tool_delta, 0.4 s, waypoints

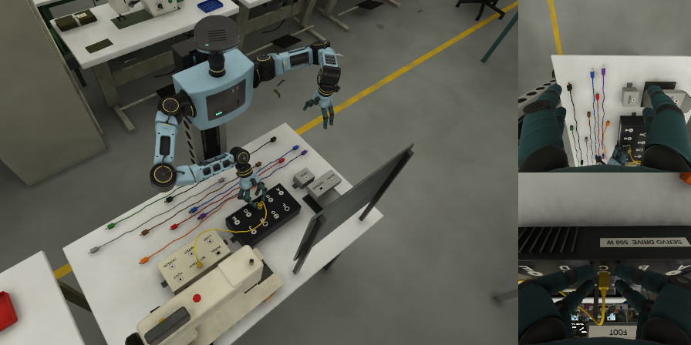R 57 1219 670, 35 82 -46, 79 0 61, 21, tips 19 -19 109, 19 19 109, -19 22 131, -19 -23 131. L 319 1030 1004, 0 100 0, 61 0 -79, 112, tips 19 66 131, 19 -66 131, -19 -66 131, -19 66 131. Base. Camera 1306, 5 83 56, 100 -6 0

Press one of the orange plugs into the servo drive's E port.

R528505457497510518501t500500500i500500500m500500500r500500499 L500500500 B500500500
